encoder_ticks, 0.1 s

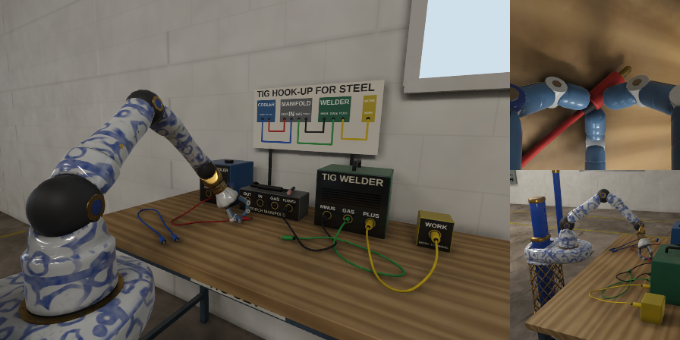R joints -19 49 -20 89 -31 30 146, 667 -60 867, 35 -45 -82, -44 -85 28, 13, tips 0 -14 132, 14 8 131, -11 7 132. Torso joints 516. Base. Camera -220 -471 1216, 92 37 -15, 38 -93 2
1830,2602,1824,3058,1690,2390,3714,13,0,-14,132,14,8,131,-11,7,132,516,0,0,2048

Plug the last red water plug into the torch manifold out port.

1830,2585,1828,3068,1685,2397,3714,0,0,-11,130,13,7,131,-8,4,129,516,0,0,2048
